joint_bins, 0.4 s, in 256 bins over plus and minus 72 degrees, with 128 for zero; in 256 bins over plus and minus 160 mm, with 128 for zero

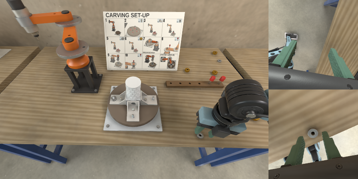R joints 108 64 -88 136 -101 88 -92, 366 -257 41, 0 -1 -100, -27 -96 1, 38. L joints 106 113 -56 133 -72 100 -68, 262 479 207, 1 1 -100, 100 -2 1, 68. Torso joints 354. Base. Head 0 50. Camera 209 0 471, 64 0 -77, 0 -100 0

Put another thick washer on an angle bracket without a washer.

127 128 127 128 127 127 128 87 128 128 128 128 128 128 128 157 128 128 128 128 128 128
